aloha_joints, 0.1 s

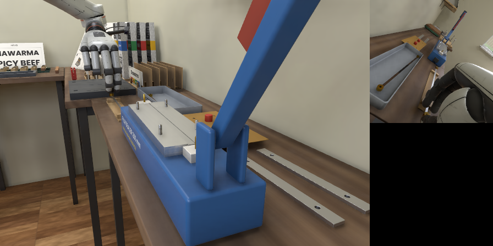R joints -52 61 45 -93 150 78, 535 391 44, 0 -23 -97, -1 -97 23, 13, tips 22 49 176, 34 84 178, 9 84 178, -14 57 94, -30 55 84. Torso joints 401. Base. Camera 411 -507 205, 37 88 -31, 92 -39 0
[-0.904, 1.071, 0.782, -1.623, 2.627, 1.363, 0.10, 0.022, 0.049, 0.176, 0.034, 0.084, 0.178, 0.009, 0.084, 0.178, -0.014, 0.057, 0.094, -0.030, 0.055, 0.084, 0.401, 0.000, 0.000, 0.000]

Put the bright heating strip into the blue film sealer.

[-0.904, 1.068, 0.790, -1.615, 2.619, 1.372, 0.10, 0.021, 0.049, 0.177, 0.034, 0.084, 0.177, 0.009, 0.083, 0.178, -0.014, 0.057, 0.094, -0.029, 0.056, 0.084, 0.401, 0.000, 0.000, 0.000]
